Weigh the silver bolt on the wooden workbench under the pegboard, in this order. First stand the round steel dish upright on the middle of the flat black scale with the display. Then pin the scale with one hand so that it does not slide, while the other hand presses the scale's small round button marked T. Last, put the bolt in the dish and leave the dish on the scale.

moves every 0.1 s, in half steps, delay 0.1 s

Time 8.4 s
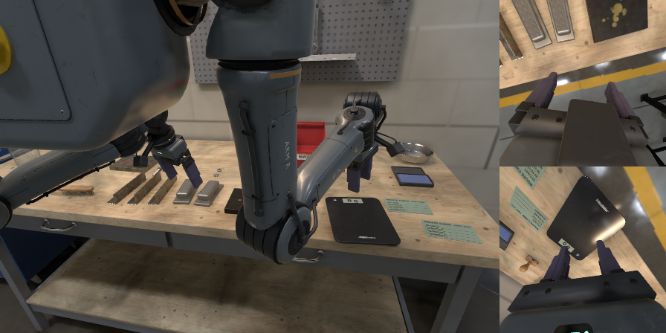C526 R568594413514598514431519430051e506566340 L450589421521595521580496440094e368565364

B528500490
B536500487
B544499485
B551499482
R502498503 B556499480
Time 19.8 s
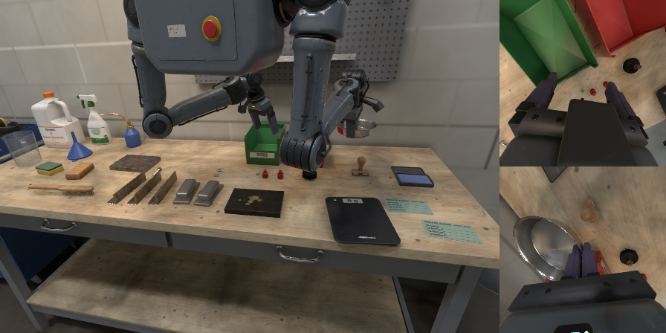C526 R589590494517595526449531420007e530565409 L512589518526595515561496421094e417565484

hold
B498499498
B493496489
R501498497502500499500 B485492475
B476488460
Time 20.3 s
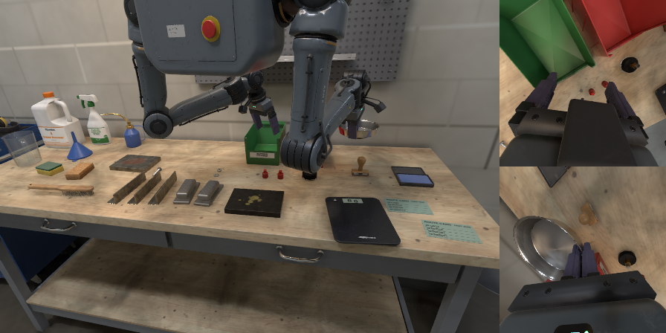C526 R591590487518595526446531422007e528565404 L515589514526595514558496418094e419565482

R501500495 B469485448
B463483439
B459481433
B457480430
B457480430
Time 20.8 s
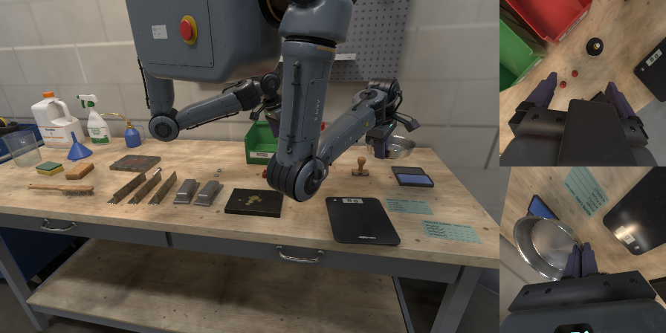C526 R597590436524595521429531437007e516565371 L529589480529595508537496407094e428565473

B459481433
B464483440
B470486451
B478489463
B486493476
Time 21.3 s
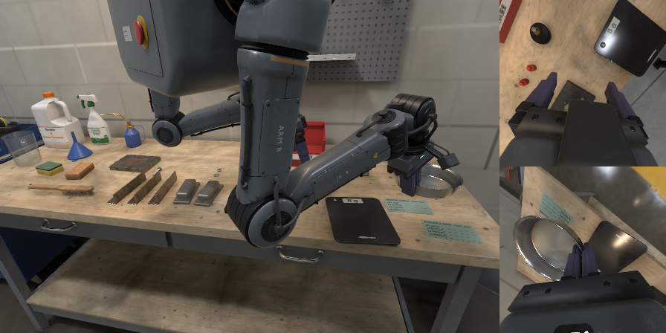C526 R591591391527595515417531453007e499565344 L534589448530596502517496401094e435565462

B495497490
hold
hold
hold
hold
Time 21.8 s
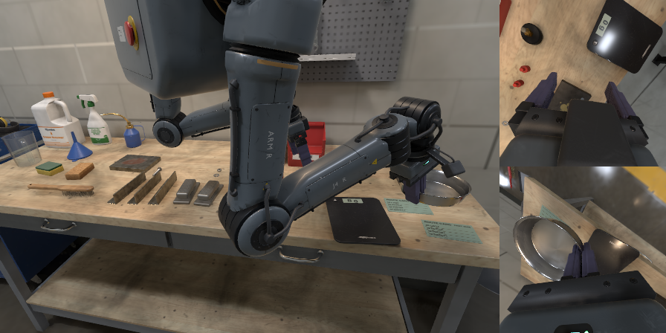C526 R591591388528595515417531454007e498565342 L535589446530595501515496401094e435565461

hold
hold
R491502505
R482508513
R472514520
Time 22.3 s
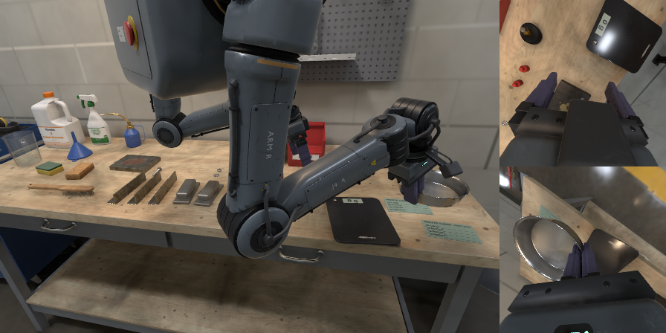C526 R589592389528595515417531455007e497565340 L535589446530595501515496401094e435565461

R465518527
R456522532
R452524532503498501500
R452524532
R450524538
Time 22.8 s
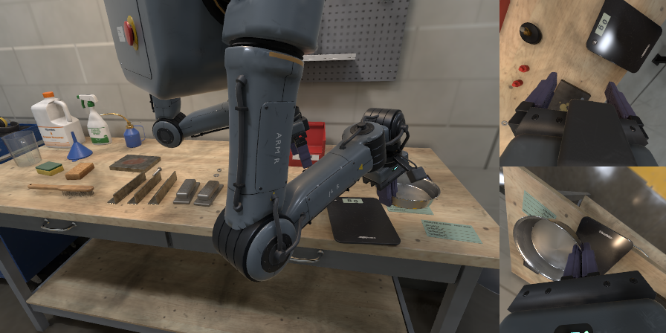C526 R577598398527595515417531454007e498563327 L535589446530595501515496401094e435565461

R452524537
R453524534
R453526534
R456530532
R464534525503498498500
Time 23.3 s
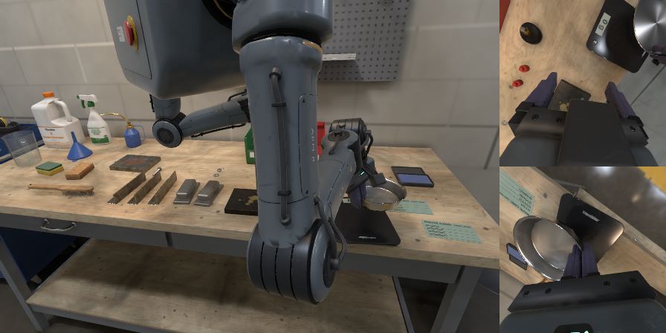C526 R564606407527595515417531454007e513560316 L535589446530595501515496401094e435565461

R473538518
R483540510
R494538506
R501530502
R500520500
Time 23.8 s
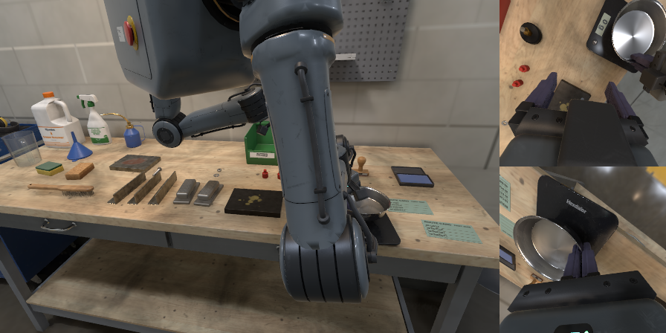C526 R559617410528595516417532454007e519559314 L535589446530595501515496401094e435565461

R500510500
R502502499500500500500
hold
hold
R500498500
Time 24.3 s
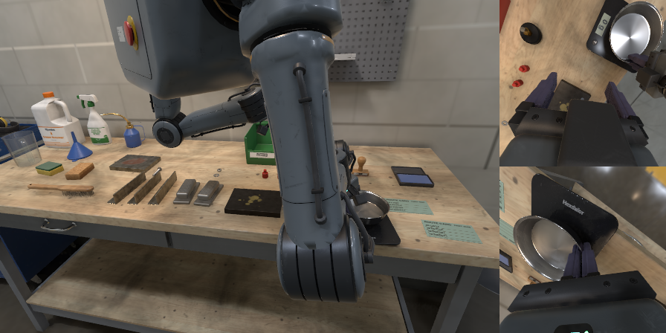C526 R559618410527595516417531454007e518560314 L535589446530595501515496401094e435565461

R501500502
R502504503
R502508503
R502508503
R501506502
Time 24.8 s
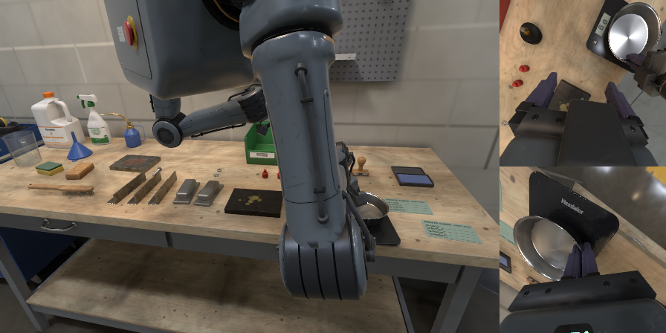C526 R559620411527595516417531454007e519560315 L535589446530595501515496401094e435565461

R500506500
R502506499
R500498500
R500496500
hold
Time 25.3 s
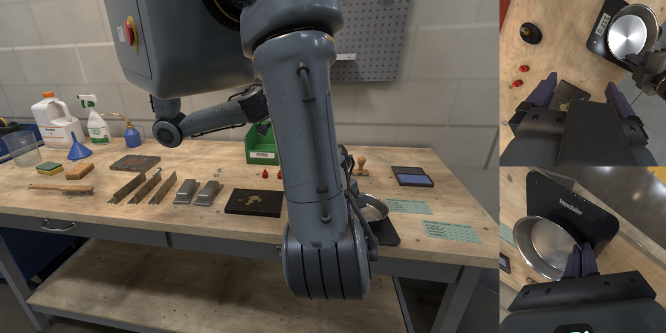C526 R559621410527595516417532454007e519560315 L535589446530595501515496401094e435565461

hold
hold
hold
R501498502502500499521
R503500501500500500500
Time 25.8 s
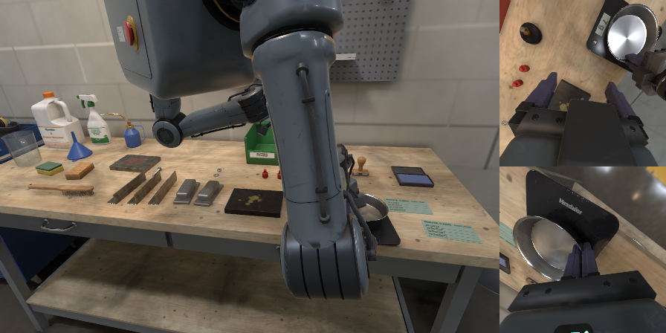C526 R559621411527595517417532454007e519560315 L535589446530595501515496401094e435565461

R503502501
hold
hold
hold
hold
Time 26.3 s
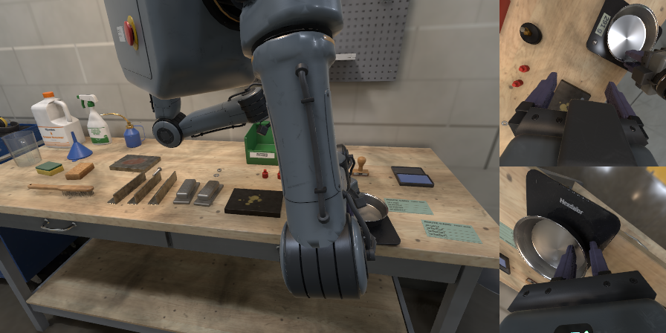C526 R560621411527595516417531454028e519560315 L535589446530595501515496401094e435565461

hold
hold
hold
hold
R499494498
R496488498
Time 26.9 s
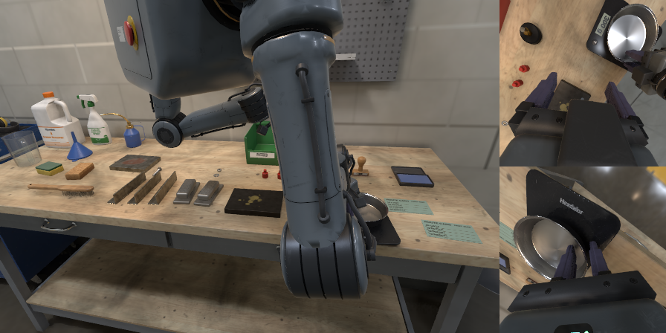C526 R560621411527595516417531454028e519560315 L535589446530595501515496401094e435565461

R494482497
R493476495
R493470495
R491468496
R491470496
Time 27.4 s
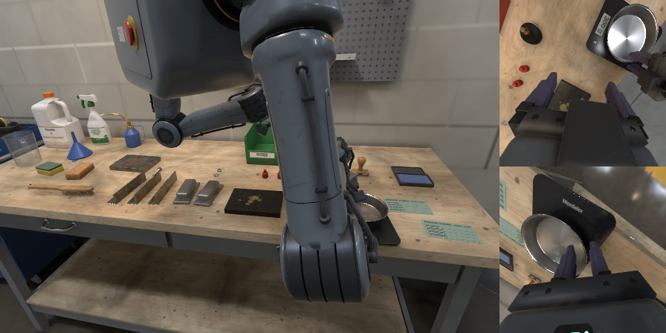C526 R558615410527595516417532454028e519559313 L535589446530595501515496401094e435565461

R493472495
R495480496
hold
hold
R500500500
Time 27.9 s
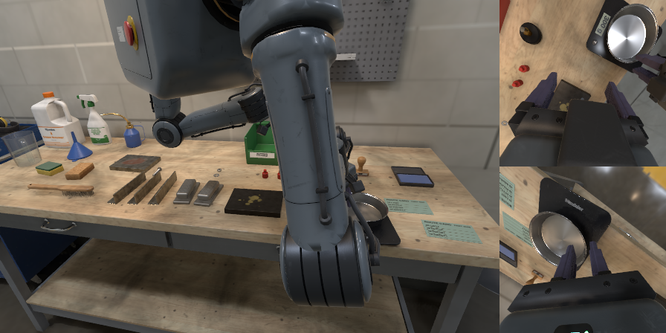C526 R556609409527595516417531454028e518559312 L535589446530595501515496401094e435565461

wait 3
Re501502506
hold
Re504504511
hold
Re503506514
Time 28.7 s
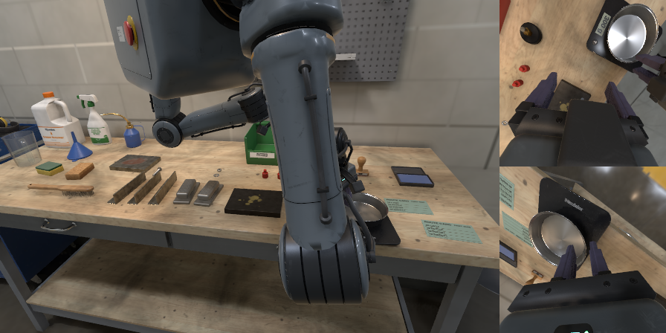C526 R556609409527595516417531454028e518559314 L535589446530595501515496401094e435565461

R501500502500498500472 L502502499500500500460
R504500507499496503500 L504504500500502500460
R512498509498492504500 L511508499500504500460
R516496516499486505500 L515512498501506502500
R522496522499484505500 L518514499501508502460
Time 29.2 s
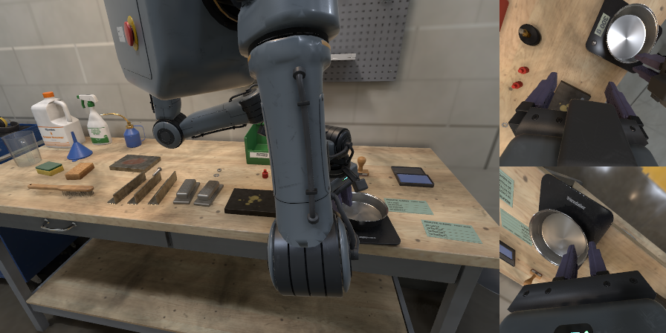C526 R558609410525595517418530451017e514561318 L536590446530595501514496401087e436565460

R523496524498482508500 L521516500501508502460
R527494524496480509500 L521516497501508502460
R526494525496478509500 L522518499501508502460
R526494525498480508500 L524518498501508502463
R525494523498480508500 L523516496501510502500
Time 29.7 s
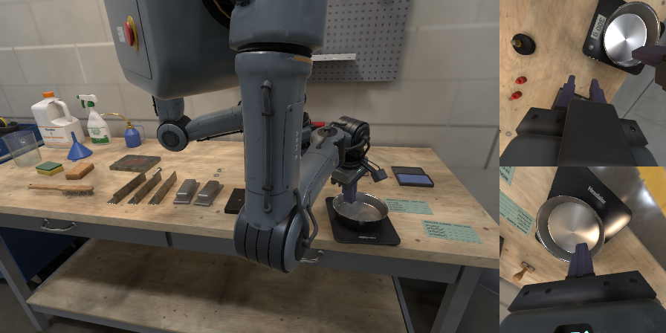C526 R565608417513598518428521434000e503566339 L542595445527596499505497400016e442566453

R525494523498480508500 L521516497501510502500
R527494524498480508500 L521518497501508502500
R527494524496480509500 L522518499501508502500
R526496525496480509500e531496551 L522518499501510502500
R526498525498478508500 L522518499501508502500
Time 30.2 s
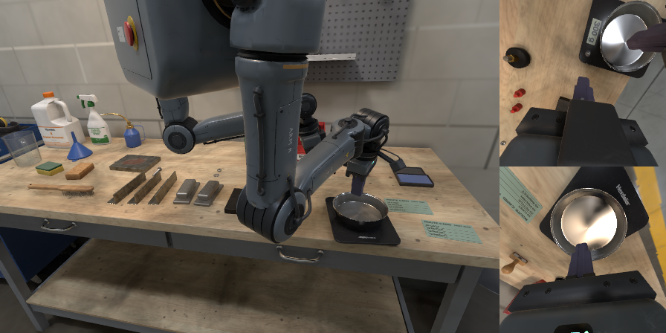C526 R571606423502599517439514422000e506566352 L548600444526597498497498400000e446566450

R526500525498480508500 L521516497501508502500
R527502526496480509500 L522516499501510502500
R528502525496480509500 L522516499501508502500
R527504526498480508500 L522518499501508502500
R527504526498480508500 L521518497501508502500
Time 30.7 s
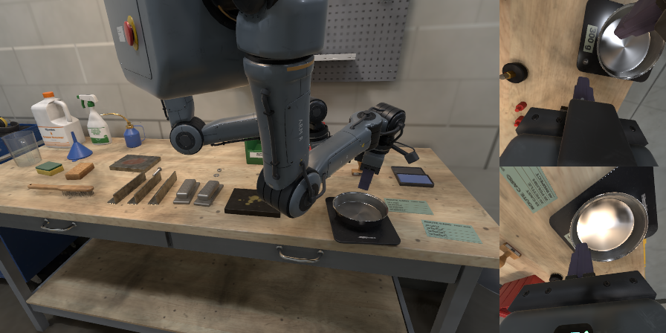C526 R578607430490599513455507411000e515563365 L554604444523597497489499401000e452565446

R526504525497478511500 L521518497501508502500
R528502525499478510500 L520518498501508502500
R527504524498480508500 L517520497
R524508521497482506500 L514522497500504500500
R519520517499486505500 L513522495
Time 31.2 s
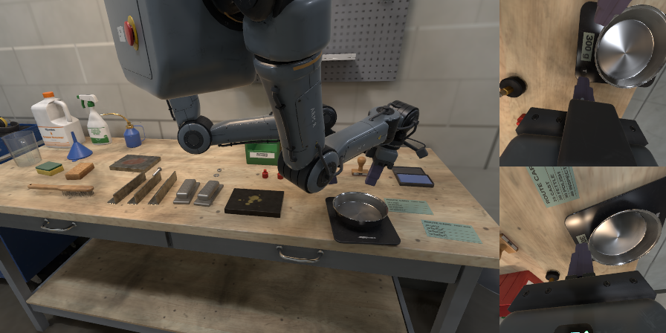C526 R586608437479597507473502404000e526558377 L560610443521598496482500402000e458564444

R510538510500492504500 L511524496502502499500
R504548502499496503500 L507524496
R500548500 L505522497500500500500
R499538498 L505518497
R499528498 L505512497
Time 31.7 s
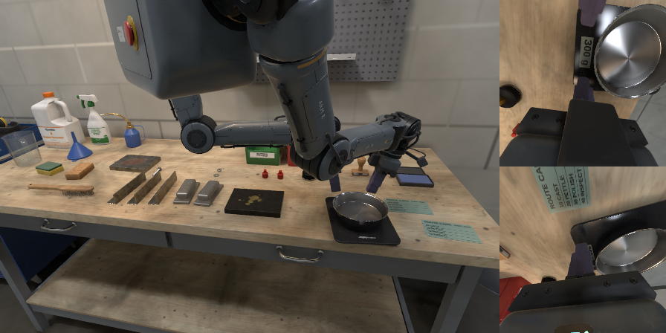C526 R588619439474597504481499402000e532554381 L563617442521598496480500402000e461564443

R500518500
R500508500 L500502500
hold
hold
hold
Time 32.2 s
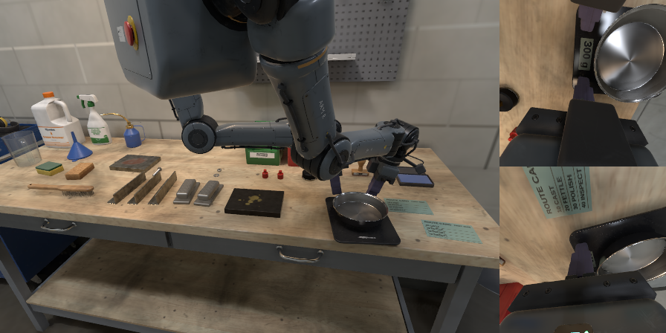C526 R588622439475597505481500402000e532554381 L563618442521598496480500402000e461564443

hold
R500504500
R500506500
R500506500
R502504499
R502504499
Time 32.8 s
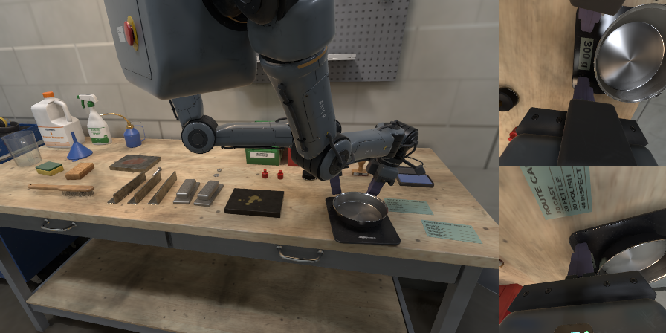C526 R588623439475597505481500402000e532554381 L563618442521598496480500402000e461564443

R501504502
R500506500
R500506500
R500506500
hold
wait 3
